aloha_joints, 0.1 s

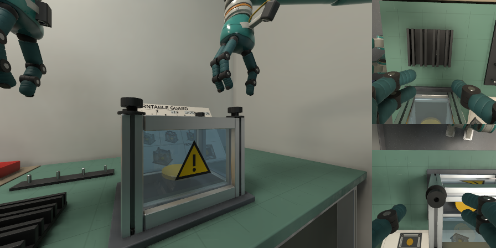R joints 134 81 -81 109 -60 101 137, 424 -226 259, 0 0 -100, -21 98 0, 69, tips 0 -44 145, 12 42 146, -12 43 147. L joints 136 72 -87 105 -61 94 70, 448 172 237, 0 0 -100, 99 13 0, 43, tips 0 31 145, 12 -30 146, -12 -30 146. Torso joints 418. Base. Head -17 0. Camera 187 -27 172, 96 -30 0, -30 -96 0
[2.381, 1.255, -1.516, 1.835, -1.061, 1.649, 1.222, 0.34, 0.000, 0.031, 0.145, 0.012, -0.030, 0.146, -0.012, -0.030, 0.146, 2.344, 1.414, -1.410, 1.896, -1.048, 1.765, 2.395, 0.55, 0.000, -0.044, 0.145, 0.012, 0.042, 0.146, -0.012, 0.043, 0.147, 0.418, 0.000, 0.000, 0.000, -0.300, 0.000]

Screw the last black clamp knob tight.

[2.382, 1.254, -1.516, 1.835, -1.061, 1.649, 1.222, 0.35, 0.000, 0.031, 0.145, 0.012, -0.029, 0.146, -0.012, -0.029, 0.146, 2.365, 1.434, -1.376, 1.874, -1.023, 1.826, 2.279, 0.55, 0.000, -0.044, 0.145, 0.012, 0.043, 0.146, -0.012, 0.042, 0.147, 0.418, 0.000, 0.000, 0.000, -0.297, 0.000]
